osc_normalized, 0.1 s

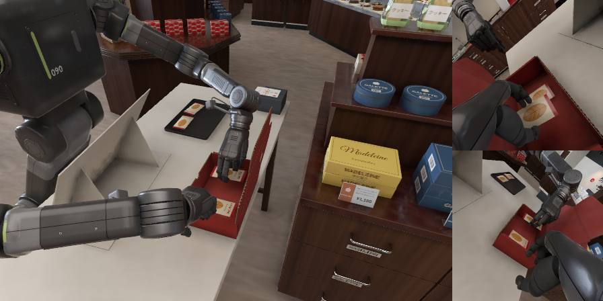R 480 -196 941, 0 11 -99, 3 99 11, 25, tips 15 19 124, 15 74 125, 6 44 75, -10 40 66, -22 39 60. L 494 43 892, -1 0 -100, 4 100 0, 44, tips 15 -18 124, 23 -77 125, 6 -77 125, -10 -42 56, -22 -42 51. Base. Camera 667 -560 1470, -22 75 -62, 96 29 1

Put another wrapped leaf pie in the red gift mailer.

[0.000, 0.000, 0.000, 0.000, 0.000, 0.000, 0.47, 0.000, 0.000, 0.000, 0.000, 0.000, 0.000, 0.000, 0.000, 0.000, 0.000, 0.000, 0.000, 0.000, 0.000, 0.000, -0.001, 0.002, -0.121, 0.000, 0.000, 0.000, 0.38, 0.000, 0.000, 0.000, 0.000, 0.000, 0.000, 0.000, 0.000, 0.000, 0.000, 0.000, 0.000, 0.000, 0.000, 0.000, 0.000, 0.000, 0.000]
